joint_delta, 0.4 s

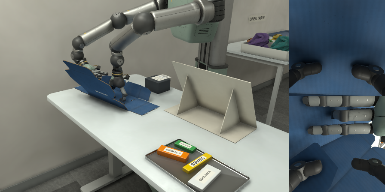R joints 75 9 -116 28 -63 67 -4, 586 -70 821, -35 69 -64, -35 54 77, 40, tips 0 -30 129, 23 101 130, 0 28 131, -23 100 131. L joints 84 4 -119 83 -59 -3 107, 483 -3 753, 1 -1 -100, -46 89 -1, 40, tips 0 30 128, 23 -102 130, 0 -28 130, -23 -101 130. Torso joints 746. Base. Camera 822 1363 1361, -32 -87 -38, -94 34 2

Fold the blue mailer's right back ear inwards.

R534513442527493508482500t500500501i500502498m500501500r500503497 L487493491483507501491525t500506503i500498498m500481507r500498498 T499 B500500500
